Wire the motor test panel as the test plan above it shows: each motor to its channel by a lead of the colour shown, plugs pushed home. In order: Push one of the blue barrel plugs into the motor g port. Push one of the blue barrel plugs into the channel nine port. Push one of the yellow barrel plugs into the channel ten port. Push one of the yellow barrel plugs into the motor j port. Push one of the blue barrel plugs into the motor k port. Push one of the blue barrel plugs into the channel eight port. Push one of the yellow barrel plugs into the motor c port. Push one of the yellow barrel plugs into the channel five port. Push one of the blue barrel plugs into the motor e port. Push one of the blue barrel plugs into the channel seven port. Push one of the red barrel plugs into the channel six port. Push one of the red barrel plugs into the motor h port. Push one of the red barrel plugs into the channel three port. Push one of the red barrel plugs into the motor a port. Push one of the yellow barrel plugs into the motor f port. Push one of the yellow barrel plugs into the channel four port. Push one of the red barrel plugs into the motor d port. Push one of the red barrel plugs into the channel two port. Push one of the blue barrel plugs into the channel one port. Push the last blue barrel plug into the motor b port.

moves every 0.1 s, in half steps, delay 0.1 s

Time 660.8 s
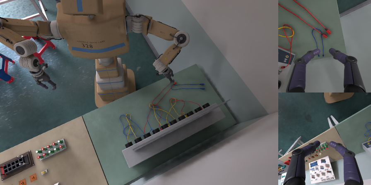C570 R364744347498598481599499485025t500479646i500521647e324662395 L570805395550586504491500600024t500521646i500480647e566710414

L502516508500462500500
L502516508498464501500
L505516509498464501500
L506516507500462500500e488506481
L506516505500462500500
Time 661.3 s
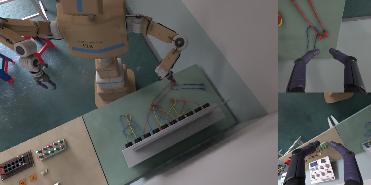C570 R364744347498598481599499485025t500479646i500521647e324662395 L572810397546587521458501591024t500521646i500480647e564713410

L504520505500462500500
L502528508500464500500
L502534508498476501500
L504536505498488501500
L501522504
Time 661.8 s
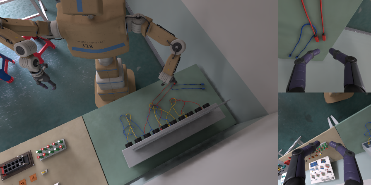C570 R364744347498598481599499485025t500479646i500521647e324662395 L573817398537586534431500573024t500521646i500480647e561717406

hold
hold
hold
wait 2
L499498502
L499498504
